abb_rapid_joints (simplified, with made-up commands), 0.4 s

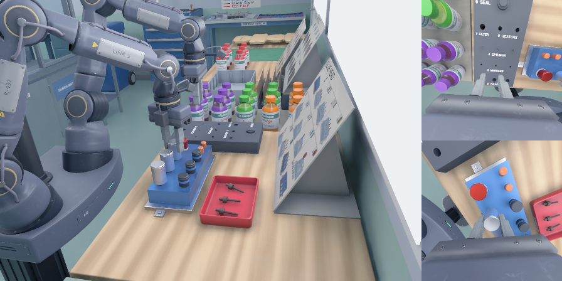R joints -58 42 -23 90 -1 63 149, 399 69 55, 1 0 -100, 94 -34 1, 32. L joints 3 9 -2 99 -21 72 2, 409 310 107, 0 0 -100, 0 -100 0, 28. Torso joints 456. Base. Camera 720 -724 475, -23 87 -44, 97 23 -7
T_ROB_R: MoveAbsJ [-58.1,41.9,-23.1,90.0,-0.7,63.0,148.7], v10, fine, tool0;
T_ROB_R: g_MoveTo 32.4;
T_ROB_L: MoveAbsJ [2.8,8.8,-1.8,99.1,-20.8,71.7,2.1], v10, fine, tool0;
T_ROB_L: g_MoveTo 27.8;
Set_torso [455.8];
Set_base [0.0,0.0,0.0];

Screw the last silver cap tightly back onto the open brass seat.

T_ROB_R: MoveAbsJ [-57.9,42.1,-23.1,89.8,-0.1,63.1,149.2], v10, fine, tool0;
T_ROB_R: g_MoveTo 47.4;
Set_base [0.0,-0.2,0.0];
